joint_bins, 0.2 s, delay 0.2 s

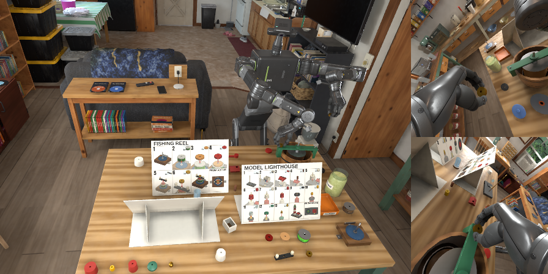R joints 87 0 -104 55 80 -111 154, 510 -63 209, 1 -2 -100, -16 -99 1, 20, tips 14 30 124, 24 63 125, 6 67 125, -10 43 56, -22 42 50. L joints 96 61 -84 126 64 -84 67, 422 248 353, 2 0 -100, -100 -5 -2, 19, tips 15 -28 124, 23 -63 125, 6 -62 125, -10 -43 56, -22 -42 51. Torso joints 380. Base. Camera 1709 -743 1161, -80 15 -58, 14 99 6

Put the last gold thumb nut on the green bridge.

128 126 125 122 133 128 130 12 129 128 128 128 128 128 128 128 128 128 128 128 128 128 128 128 128 128 128 128 128 128 11 128 128 128 128 128 128 128 128 128 128 128 128 128 128 128 128 128 128 128
